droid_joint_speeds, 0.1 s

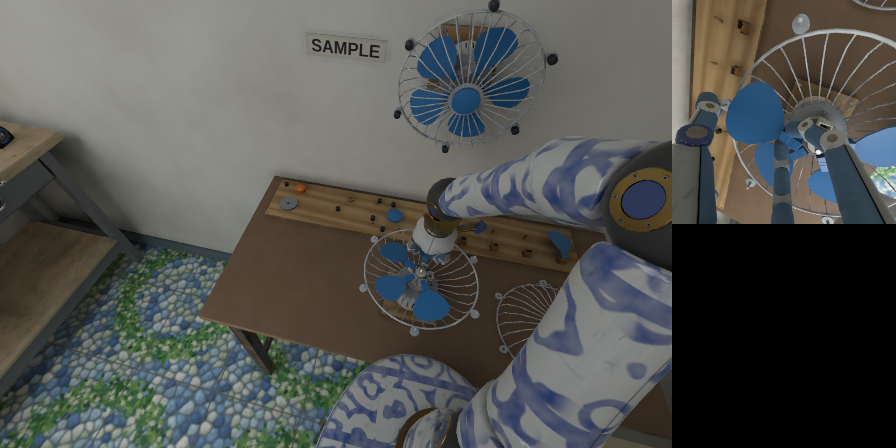R joints 22 19 37 127 -39 29 -122, 468 45 924, 25 -7 -97, -94 23 -26, 59, tips 0 -86 146, 12 4 146, -12 3 147. Torso joints 529. Base. Camera 14 168 1547, 61 14 -78, 23 -97 0

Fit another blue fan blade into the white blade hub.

[0.00, 0.01, 0.00, -0.01, 0.00, 0.01, 0.00, 0.69, 0.000, 0.000, 0.000, 0.000, 0.000, 0.000, 0.000, 0.000, 0.000, 0.000, 0.000, 0.000, 0.00]
